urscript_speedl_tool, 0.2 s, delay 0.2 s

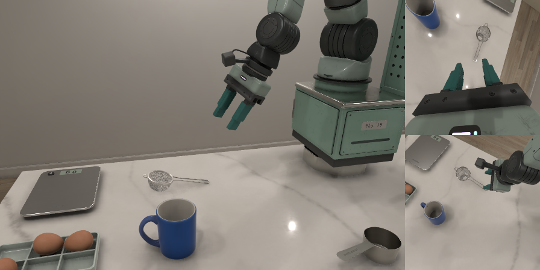R 57 246 706, -48 88 3, -57 -34 75, 45. Camera 461, 0 38 93, 100 1 0

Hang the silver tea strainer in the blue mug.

speedl(in_tool([-0.057, 0.045, 0.175, 0.04, 0.19, 0.54]), a=5)
rq_move(134)
